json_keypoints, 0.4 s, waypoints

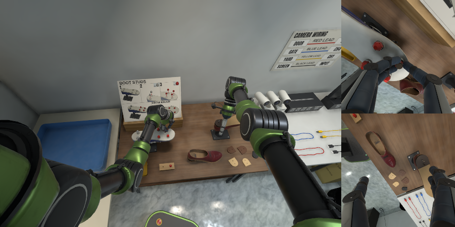R 674 -115 1089, 0 0 -100, 100 0 0, 126, tips 0 -75 146, 12 74 147, -12 74 147. L 621 199 962, -3 2 -100, 82 -57 -3, 6, tips 0 18 145, 12 -3 144, -12 -8 146. Base. Camera 109 22 1841, 58 17 -80, 28 -96 0
{"right": {"points": [674.4, -115.0, 1208.6, 600.8, -115.2, 1089.0, 746.9, -115.2, 1088.3], "thumb": [0.0, -74.9, 145.6], "index": [11.5, 73.6, 146.7], "middle": [-11.5, 73.6, 146.7]}, "left": {"points": [624.3, 197.1, 1082.3, 631.8, 191.9, 962.0, 610.3, 206.9, 962.8], "thumb": [0.0, 18.2, 144.7], "index": [11.5, -2.6, 144.2], "middle": [-11.5, -7.6, 146.5]}, "base": [0.0, 0.0, 0.000]}

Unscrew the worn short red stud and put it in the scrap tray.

{"right": {"points": [673.5, -115.5, 1209.0, 600.1, -115.6, 1089.3, 746.2, -115.6, 1088.8]}, "left": {"points": [622.7, 193.2, 1088.3, 623.3, 176.9, 967.4, 621.0, 220.2, 969.4], "thumb": [0.0, 25.7, 144.9], "index": [11.5, -16.3, 145.0], "middle": [-11.5, -18.7, 146.4]}, "base": [0.1, 0.1, 0.000]}
